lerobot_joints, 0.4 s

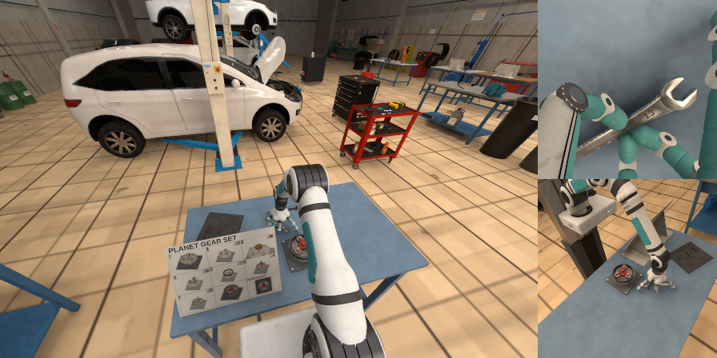R joints 4 56 87 2 41 -135, 641 -38 12, -5 3 -100, -63 78 5, 11, tips 0 -14 132, 104 -34 137, 7 11 132, -8 11 132, -107 -35 134. Torso joints 805. Base. Camera 27 167 883, 76 -18 -63, -23 -97 0
{"j1.pos": 4.4, "j2.pos": 55.5, "j3.pos": 86.6, "j4.pos": 2.1, "j5.pos": 40.7, "j6.pos": -135.0, "grip.pos": 7, "thumb_x.pos": 0.0, "thumb_y.pos": -14.0, "thumb_z.pos": 131.7, "index_x.pos": 103.6, "index_y.pos": -33.8, "index_z.pos": 136.8, "middle_x.pos": 7.3, "middle_y.pos": 11.4, "middle_z.pos": 132.2, "ring_x.pos": -7.6, "ring_y.pos": 11.1, "ring_z.pos": 132.0, "little_x.pos": -107.3, "little_y.pos": -34.5, "little_z.pos": 134.3, "t1.pos": 804.9, "forward.pos": 0.0, "left.pos": 0.0, "turn_left.pos": 0.0}

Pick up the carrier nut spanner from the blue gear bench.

{"j1.pos": 4.5, "j2.pos": 54.9, "j3.pos": 86.8, "j4.pos": 2.0, "j5.pos": 41.2, "j6.pos": -135.0, "grip.pos": 0, "thumb_x.pos": 0.0, "thumb_y.pos": -11.0, "thumb_z.pos": 129.7, "index_x.pos": 100.8, "index_y.pos": -32.5, "index_z.pos": 139.0, "middle_x.pos": 7.4, "middle_y.pos": 8.4, "middle_z.pos": 131.2, "ring_x.pos": -7.2, "ring_y.pos": 9.9, "ring_z.pos": 130.8, "little_x.pos": -101.8, "little_y.pos": -32.6, "little_z.pos": 138.5, "t1.pos": 805.0, "forward.pos": 0.0, "left.pos": 0.1, "turn_left.pos": 0.0}
